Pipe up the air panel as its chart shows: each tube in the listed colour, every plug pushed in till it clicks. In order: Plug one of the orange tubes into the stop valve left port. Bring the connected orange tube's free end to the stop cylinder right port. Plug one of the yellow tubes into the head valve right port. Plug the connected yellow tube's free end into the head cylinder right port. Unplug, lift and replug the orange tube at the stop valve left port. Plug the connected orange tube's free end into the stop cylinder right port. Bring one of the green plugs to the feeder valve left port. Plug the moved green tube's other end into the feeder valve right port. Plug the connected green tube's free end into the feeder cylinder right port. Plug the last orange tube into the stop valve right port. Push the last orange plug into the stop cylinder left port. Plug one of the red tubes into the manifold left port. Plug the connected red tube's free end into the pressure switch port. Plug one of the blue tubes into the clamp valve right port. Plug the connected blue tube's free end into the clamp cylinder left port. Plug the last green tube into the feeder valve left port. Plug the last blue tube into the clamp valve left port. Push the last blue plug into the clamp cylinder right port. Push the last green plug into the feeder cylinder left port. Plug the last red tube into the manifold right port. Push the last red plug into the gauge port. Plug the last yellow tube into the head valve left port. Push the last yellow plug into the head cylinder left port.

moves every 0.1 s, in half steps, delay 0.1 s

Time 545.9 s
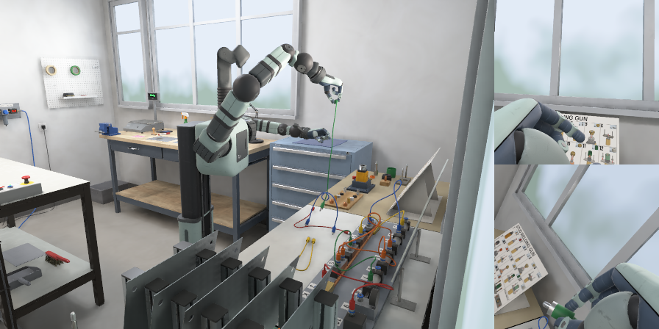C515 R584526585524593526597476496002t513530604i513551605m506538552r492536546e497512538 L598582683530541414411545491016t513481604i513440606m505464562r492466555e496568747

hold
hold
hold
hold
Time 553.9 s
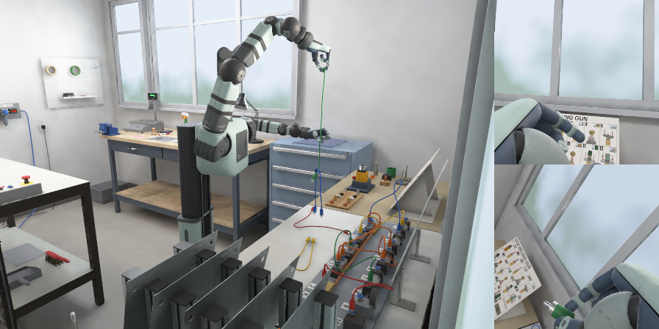C515 R571497585524593526597476496001t513530604i513550605m506538552r492536547e485499560 L598582683530541414411545491016t513481604i513440606m505464562r492466555e496568747

hold
hold
hold
hold
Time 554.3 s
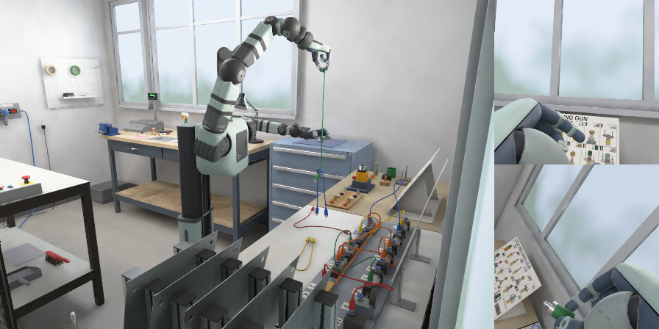C515 R571497585524593526597476496001t513530604i513550605m506538552r492536547e485499560 L598582683530541414411545491016t513481604i513440606m505464562r492466555e496568747

hold
hold
hold
L495498494503514500500
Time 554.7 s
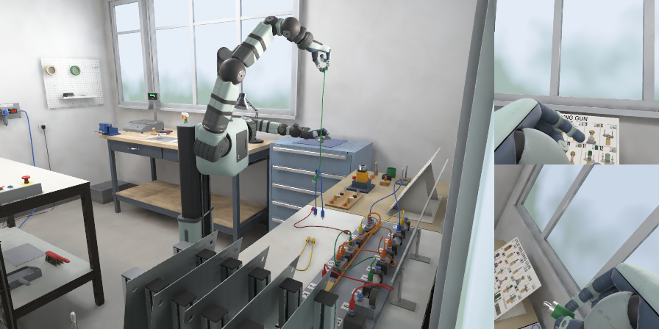C515 R571497585524593526597476496001t513530604i513550605m506538552r492536547e485499560 L598582683530541414411545491016t513481604i513440606m505464562r492466555e496568747

L493498487504528501500
L493498487506532502500
L493498487507532500500
L491496486507532500500
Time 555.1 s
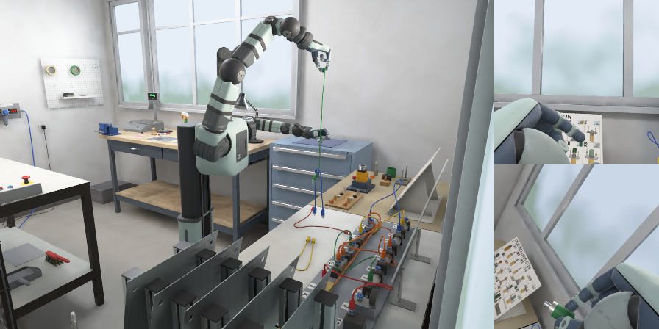C515 R571496585524593526597476496001t513530604i513550605m506538552r492536547e485499560 L597582681515544412411545507016t513481604i513440606m505464562r492466555e500568747

L492496484507534500500
L492498484507534500500
L492498484507532500500
L492498484509532502500
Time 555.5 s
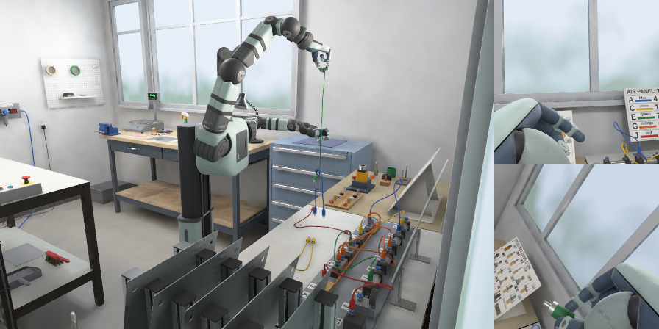C515 R571496585524593526597476496001t513530604i513550605m506538552r492536547e485499560 L595582678493549413415543531016t513481604i513440606m505464562r492466555e509567746

L491498483509532502500
L491498483507532500500
L492498484507532500500
L492498484506534502500
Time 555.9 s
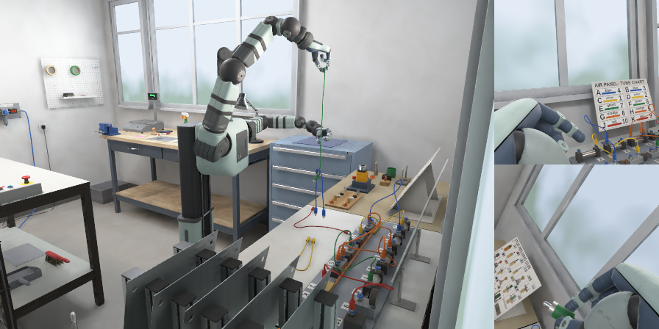C515 R571497585524593526597476496001t513530604i513550605m506538552r492536547e485499560 L593582675472553420425540553016t513481604i513440606m505464562r492466555e519567743

L492498484506532502500
L494496488504518501500
L495496494
hold
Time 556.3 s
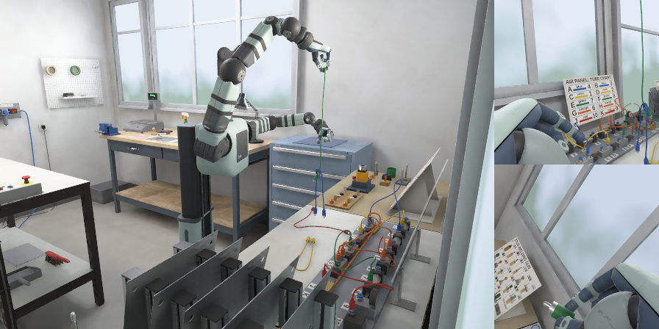C515 R572497585524593526597476496001t513530604i513550605m506538552r492536547e485499560 L592582673456556430437537569016t513481604i513440606m505464562r492466555e529567738

hold
hold
hold
L498500496
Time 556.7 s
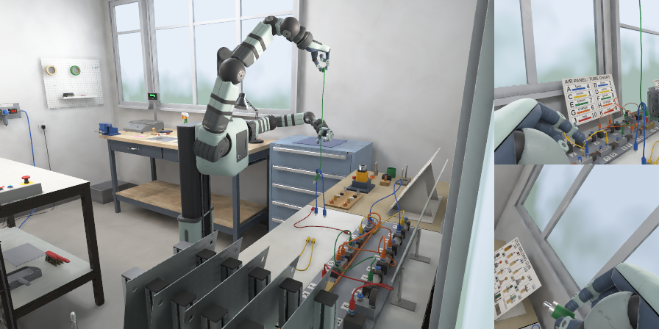C515 R571496585524593526597476496001t513530604i513550605m506538552r492536547e485499560 L591582673456556430437537569016t513481604i513440606m505464562r492466555e529567738

hold
L495498496
hold
hold
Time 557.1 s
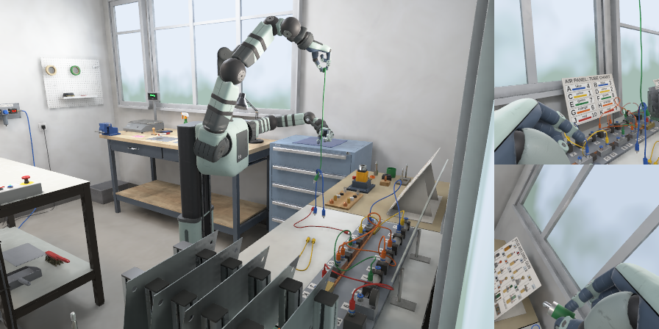C515 R571497585524593526597476496001t513530604i513550605m506538552r492536547e485499560 L592582672456556430437537569016t513481604i513440606m505464562r492466555e529567738

hold
hold
hold
hold
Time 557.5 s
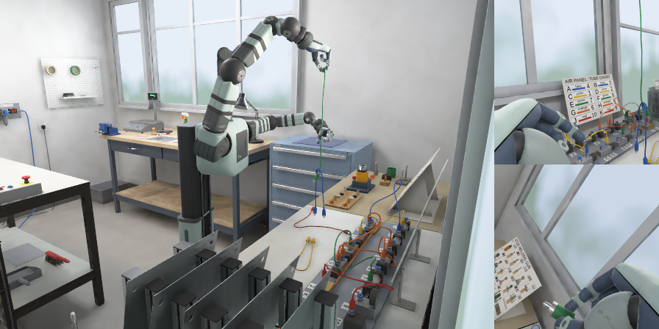C515 R571496585524593526597476496001t513530604i513550605m506538552r492536547e485499560 L591582672456556430437537569016t513481604i513440606m505464562r492466555e529567739

hold
hold
Rt504527486
hold
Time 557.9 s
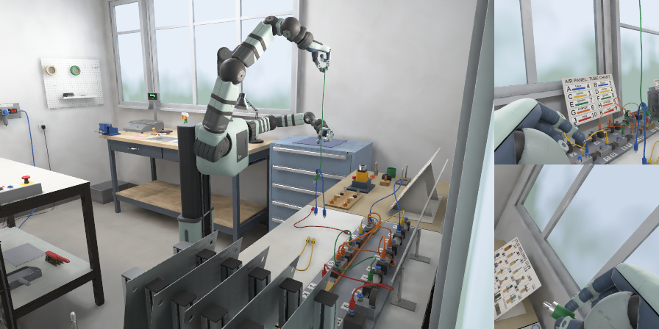C515 R571496585524593526597476496001t513530604i513550605m506538552r492536547e485499560 L591582672456556430437537569016t513481604i513440606m505464562r492466555e529567739

hold
hold
hold
hold
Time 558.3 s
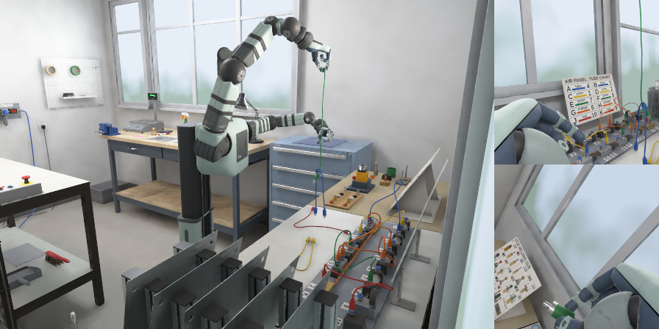C515 R571496585524593526597476496001t513530604i513550605m506538552r492536547e485499560 L591582672456556430437537569016t513481604i513440606m505464562r492466555e529567739

hold
hold
hold
hold
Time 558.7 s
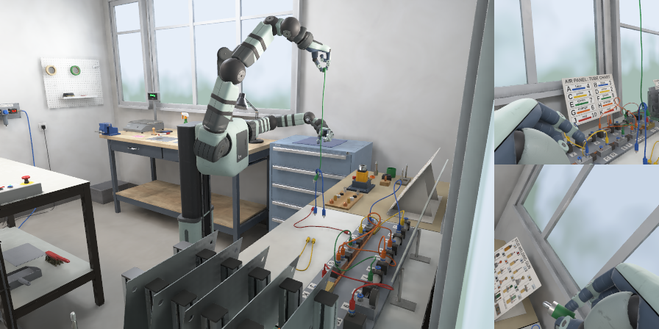C515 R571496585524593526597476496001t513530604i513550605m506538552r492536547e485499560 L591582672456556430437537569016t513481604i513440606m505464562r492466555e529567739

hold
hold
hold
hold
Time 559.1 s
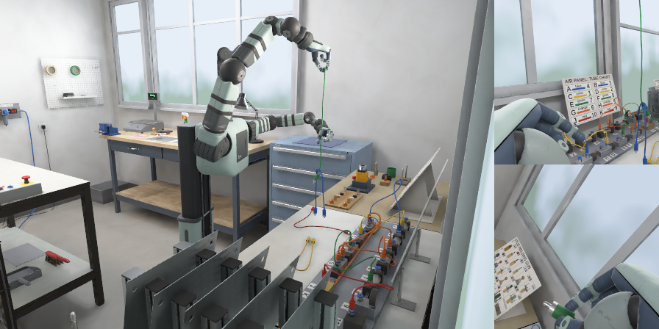C515 R571496585524593526597476496001t513530604i513550605m506538552r492536547e485499560 L591582672456556430437537569016t513481604i513440606m505464562r492466555e529567739

hold
hold
hold
hold
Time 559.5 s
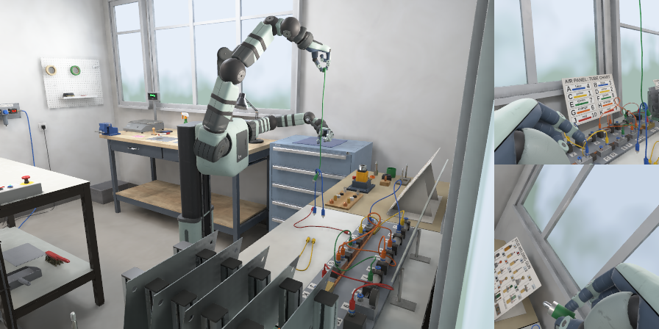C515 R571496585524593526597476496001t513530604i513550605m506538552r492536547e485499560 L591582672456556430437537569016t513481604i513440606m505464562r492466555e529567739

hold
hold
hold
hold
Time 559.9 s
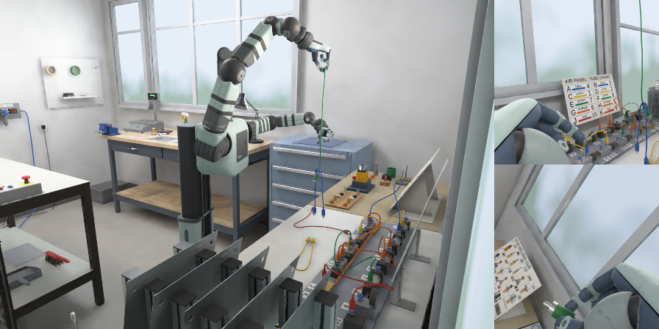C515 R571496585524593526597476496001t513530604i513550605m506538552r492536547e485499560 L591582672456556430437537569016t513481604i513440606m505464562r492466555e529567739

hold
hold
hold
hold
